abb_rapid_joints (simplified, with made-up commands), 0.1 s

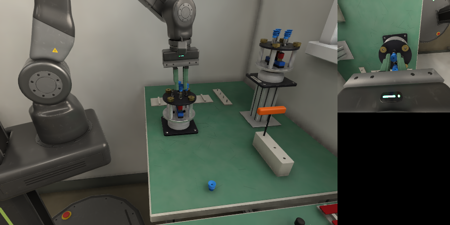R joints 2 23 105 -2 49 111, 443 -83 1000, 4 -2 -100, -93 37 -4, 17. Torso joints 490. Base. Camera 119 -612 1259, 40 76 -51, 88 -47 -1
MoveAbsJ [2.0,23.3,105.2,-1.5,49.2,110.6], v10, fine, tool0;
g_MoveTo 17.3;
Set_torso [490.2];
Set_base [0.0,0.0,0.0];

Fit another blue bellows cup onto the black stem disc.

MoveAbsJ [2.2,23.6,105.4,-1.5,48.4,110.4], v30, fine, tool0;
g_MoveTo 0.3;
